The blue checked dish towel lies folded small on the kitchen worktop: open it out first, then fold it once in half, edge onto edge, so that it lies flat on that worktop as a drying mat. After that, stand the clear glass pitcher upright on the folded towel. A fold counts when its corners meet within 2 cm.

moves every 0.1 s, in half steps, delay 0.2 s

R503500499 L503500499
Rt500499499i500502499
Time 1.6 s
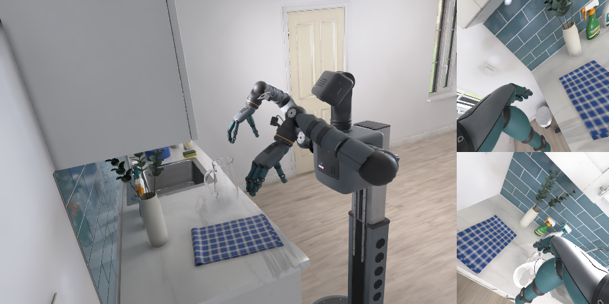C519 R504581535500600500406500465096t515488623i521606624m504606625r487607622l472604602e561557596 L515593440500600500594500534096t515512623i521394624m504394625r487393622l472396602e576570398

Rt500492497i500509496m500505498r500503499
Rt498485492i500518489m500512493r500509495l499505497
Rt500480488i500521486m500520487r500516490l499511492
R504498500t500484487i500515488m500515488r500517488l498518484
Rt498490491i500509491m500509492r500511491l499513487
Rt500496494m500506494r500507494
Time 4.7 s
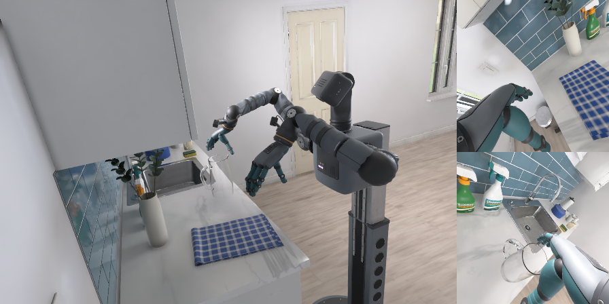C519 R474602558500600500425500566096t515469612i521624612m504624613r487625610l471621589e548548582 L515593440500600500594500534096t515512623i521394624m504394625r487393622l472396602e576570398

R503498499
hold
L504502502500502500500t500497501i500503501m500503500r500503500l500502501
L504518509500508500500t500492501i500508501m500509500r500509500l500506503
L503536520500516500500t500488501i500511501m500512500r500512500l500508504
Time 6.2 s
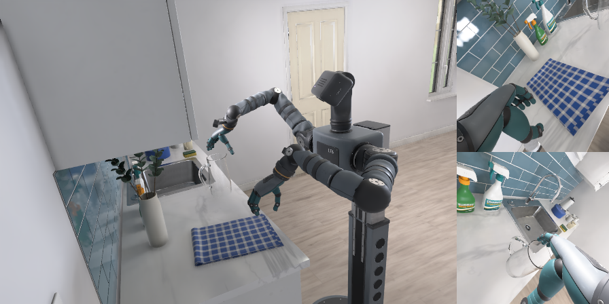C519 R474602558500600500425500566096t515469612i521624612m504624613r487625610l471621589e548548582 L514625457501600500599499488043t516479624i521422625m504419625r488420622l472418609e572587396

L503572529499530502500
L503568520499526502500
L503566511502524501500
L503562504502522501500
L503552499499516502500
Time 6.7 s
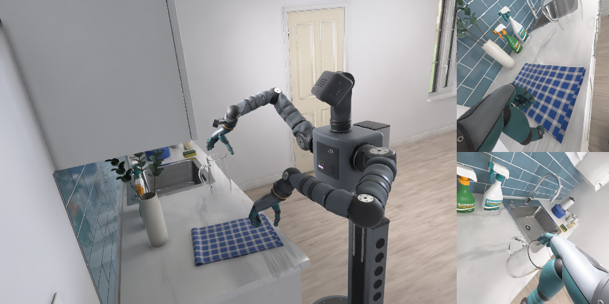C519 R474602558500600500425500566096t515469612i521624612m504624613r487625610l471621589e548548582 L514646466500600500592500460048t515484624i521422625m504421625r488421622l472419609e570598398

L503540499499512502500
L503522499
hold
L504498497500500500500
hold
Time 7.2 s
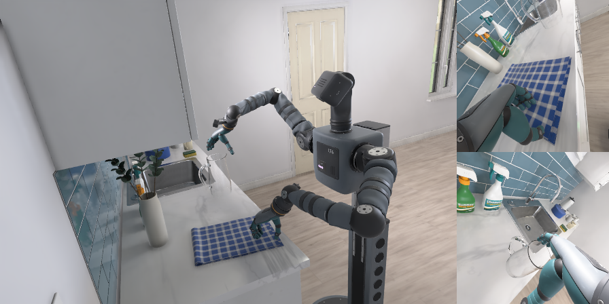C519 R474602558500600500425500566096t515469612i521624612m504624613r487625610l471621589e548548582 L514658467500600500585500447048t515484624i521422625m504421625r488421622l472419609e571605398

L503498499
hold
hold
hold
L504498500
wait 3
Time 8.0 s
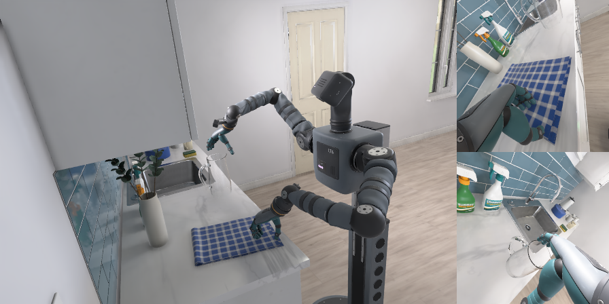C519 R474602558500600500425500566096t515469612i521624612m504624613r487625610l471621589e548548582 L514658467500600500585500447048t515484624i521422625m504421625r488421622l472419609e571605398

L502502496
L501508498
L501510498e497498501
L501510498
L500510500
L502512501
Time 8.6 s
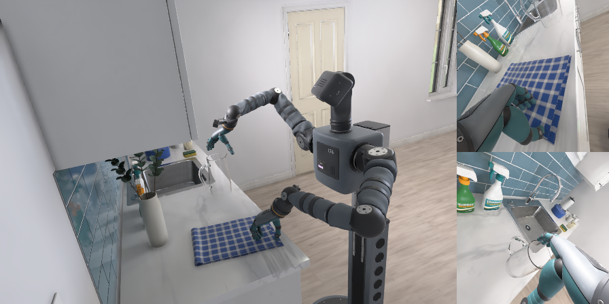C519 R474602558500600500425500566096t515469612i521624612m504624613r487625610l471621589e548548582 L514660467500600500585500447048t515484624i521422625m504421625r488421622l472419609e571605398

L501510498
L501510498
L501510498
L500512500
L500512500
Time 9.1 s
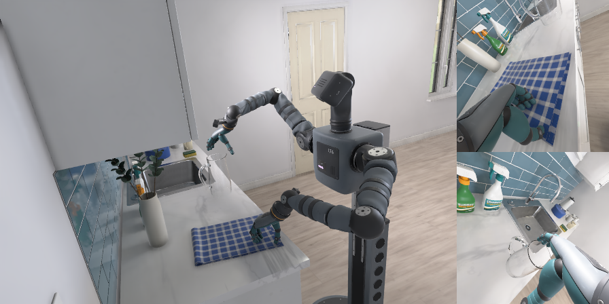C519 R474602558500600500425500566096t515469612i521624612m504624613r487625610l471621589e548548582 L513663467500600500585500447048t515484624i521422625m504421625r488421622l472419609e571606398

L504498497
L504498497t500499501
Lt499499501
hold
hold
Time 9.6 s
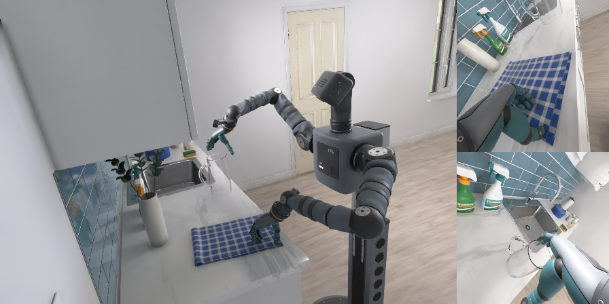C519 R473602558500600500425500566096t515469612i521624612m504624613r487625610l471621589e547548582 L513663467500600500585500447048t515485624i521422625m504422625r488421622l472419609e571606398

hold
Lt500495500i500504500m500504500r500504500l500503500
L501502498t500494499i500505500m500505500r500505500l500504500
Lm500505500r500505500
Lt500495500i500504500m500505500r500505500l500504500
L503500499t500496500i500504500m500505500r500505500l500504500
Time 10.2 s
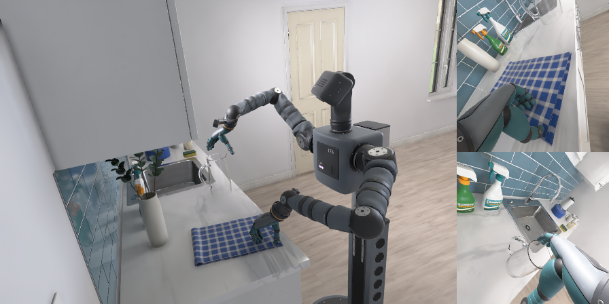C519 R474602558500600500425500566096t515469612i521624612m504624613r487625610l471621589e548548582 L513663467500600499585500447043t515483625i521425625m504425625r488424622l472422609e571606398

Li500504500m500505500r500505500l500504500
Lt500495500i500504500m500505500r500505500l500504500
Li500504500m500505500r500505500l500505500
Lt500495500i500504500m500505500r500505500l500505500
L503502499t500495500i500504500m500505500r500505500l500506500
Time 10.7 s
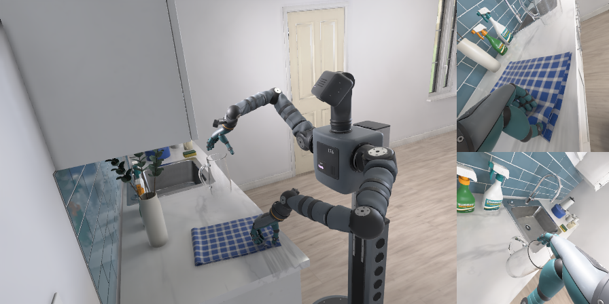C519 R474602558500600500425500566096t515469612i521624612m504624613r487625610l471621589e547548582 L513663466500600500585500447032t515478624i521431625m504431625r488431622l472427609e571606398

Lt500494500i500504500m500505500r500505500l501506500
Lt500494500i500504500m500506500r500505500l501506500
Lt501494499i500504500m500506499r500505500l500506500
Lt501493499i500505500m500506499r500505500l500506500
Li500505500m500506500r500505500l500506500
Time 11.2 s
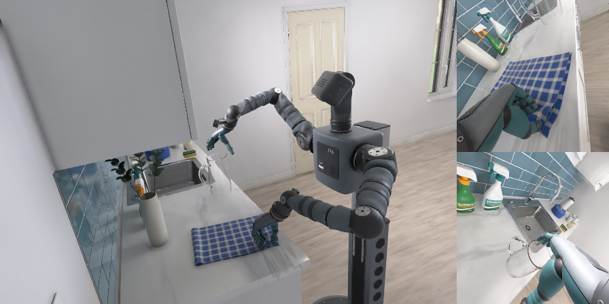C519 R474602558500600500425500566096t515469612i521624612m504624613r487625610l471621589e548548582 L513663467500600500585500447019t514472625i521437625m504438626r488439622l473436610e571606398

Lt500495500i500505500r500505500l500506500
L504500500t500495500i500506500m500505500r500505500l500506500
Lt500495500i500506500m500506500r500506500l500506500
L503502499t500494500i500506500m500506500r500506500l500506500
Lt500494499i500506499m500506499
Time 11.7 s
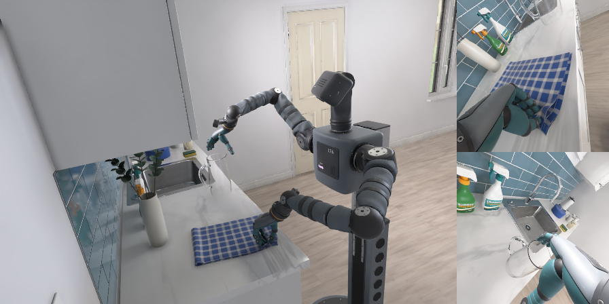C519 R474602558500600500425500566096t515469612i521624612m504624613r487625610l471621589e548548582 L513663467500600500585500447007t515466625i521443626m504446626r488447622l472446610e571606398

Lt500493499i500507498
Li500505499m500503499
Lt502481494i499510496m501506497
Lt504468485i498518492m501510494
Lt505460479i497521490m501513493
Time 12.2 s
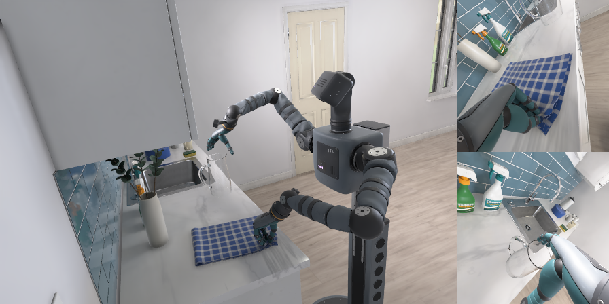C519 R474602558500600500425500566096t515469612i521624612m504624613r487625610l471621589e548548582 L512662467500600500585500447000t515464625i521449626m504450626r487452622l472451610e571606398

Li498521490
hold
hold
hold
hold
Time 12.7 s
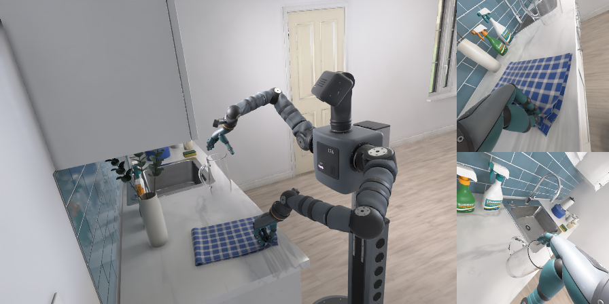C519 R474602558500600500425500566096t515469612i521624612m504624613r487625610l471621589e548548582 L513663467500600500585500447000t515462625i521449626m506450626r488452622l472452610e571606398

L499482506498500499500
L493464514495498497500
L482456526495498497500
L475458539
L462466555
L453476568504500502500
